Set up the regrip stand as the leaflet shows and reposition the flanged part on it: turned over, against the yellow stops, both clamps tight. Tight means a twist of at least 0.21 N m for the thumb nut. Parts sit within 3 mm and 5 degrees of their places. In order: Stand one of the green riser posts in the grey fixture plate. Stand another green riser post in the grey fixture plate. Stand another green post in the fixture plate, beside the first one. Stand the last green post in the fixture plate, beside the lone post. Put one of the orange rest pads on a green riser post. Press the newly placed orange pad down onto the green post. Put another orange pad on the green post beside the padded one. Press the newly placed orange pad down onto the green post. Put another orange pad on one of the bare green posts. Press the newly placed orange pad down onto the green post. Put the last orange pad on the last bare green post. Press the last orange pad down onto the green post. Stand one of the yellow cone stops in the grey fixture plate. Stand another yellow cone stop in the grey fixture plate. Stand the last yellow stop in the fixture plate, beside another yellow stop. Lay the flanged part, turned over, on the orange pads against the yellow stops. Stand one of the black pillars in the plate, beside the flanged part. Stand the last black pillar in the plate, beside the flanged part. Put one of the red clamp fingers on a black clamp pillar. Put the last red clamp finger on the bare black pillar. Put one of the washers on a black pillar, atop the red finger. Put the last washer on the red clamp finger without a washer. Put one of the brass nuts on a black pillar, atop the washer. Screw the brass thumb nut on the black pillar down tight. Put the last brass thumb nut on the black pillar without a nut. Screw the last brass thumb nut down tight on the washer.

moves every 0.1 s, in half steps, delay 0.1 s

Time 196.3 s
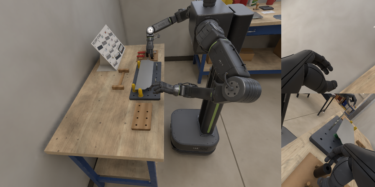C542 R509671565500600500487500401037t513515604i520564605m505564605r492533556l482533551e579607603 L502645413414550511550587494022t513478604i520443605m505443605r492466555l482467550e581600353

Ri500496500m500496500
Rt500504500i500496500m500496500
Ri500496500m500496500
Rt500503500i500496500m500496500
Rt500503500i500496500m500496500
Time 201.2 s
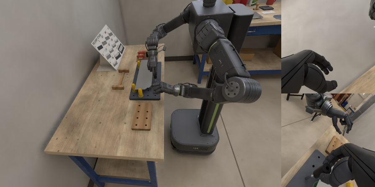C542 R509650463500600500487500401017t513524604i520554605m505554605r491536547l482535543e529619557 L502645413414550511550587494022t513478604i520443605m505443605r492466555l482467550e582600353

R503506504
hold
R504500502498500500500
hold
Rt502510498
hold
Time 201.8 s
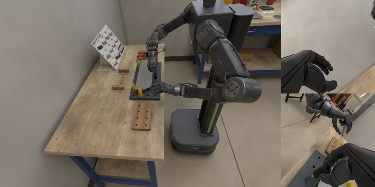C542 R510651463500600496487496401017t513524604i520554605m505554605r491536547l482535543e530621559 L502645413414550511550587494022t513478604i520443605m505443605r492466555l482467550e582600353

R502500500
hold
R502502500
R502504500
R502508500
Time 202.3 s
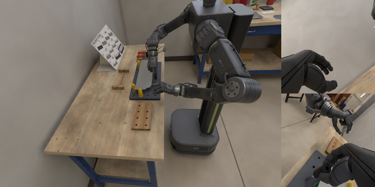C542 R509651463500600496487496401017t514524604i520554605m505554605r491536547l482535543e530621559 L502645413414550511550587494022t513478604i520443605m505443605r492466555l482467550e582600353

R502510502
R502520502
R502534502
R504546502t500510497
R504554502
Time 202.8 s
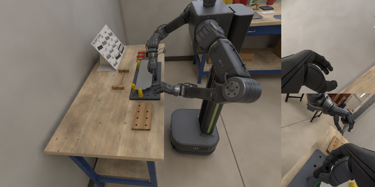C542 R509655463500600496487496401017t514524604i520554606m505554605r491536547l482535543e531622559 L502645413414550511550587494022t513478604i520443605m505443605r492466555l482467550e582600353

R504556501
R502556500
R502548500
R504534502
R504520502
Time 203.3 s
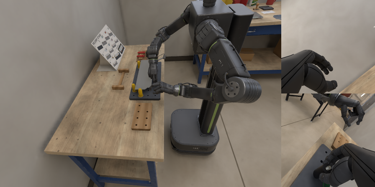C542 R509666463500600496487496401017t513524604i520554605m505554605r491536547l482535543e535627558 L502645413414550511550587494022t513478604i520443605m505443605r492466555l482467550e582600353

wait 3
Rt500505499i500497499m500498499
Rt501500500i500499500m500499500
Rt500499500i500501500m500501500
Rt500498500i500502500m500502500
Rt500498500i500503500m500502500
Rt500497500i500503500m500503500
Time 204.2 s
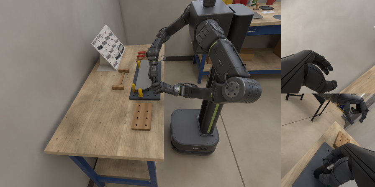C542 R510669463500600496487496401020t513522604i520555606m505555605r491536547l482535543e536628558 L502645413414550511550587494022t513478604i520443605m505443605r492466555l482467550e582600353

Rt500492500i500508500m500508500r500500501l500500501
Rt500493500m500508500r500498505l500499505
hold
Rr500499503l500499502
Rr500500502l500500501
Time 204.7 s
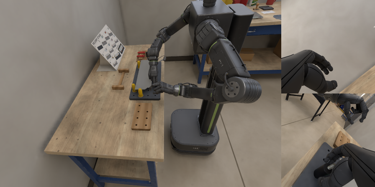C542 R510669463500600496487496401036t512515604i520564606m506564605r491534551l482534547e536628558 L502645413414550511550587494022t513478604i520443605m505443605r492466555l482467550e582600353

Rl501500501
Rr500500502
Rl500500501
R502480502r500500502l500500501
R501446504l500500501
R499426526
R496428564
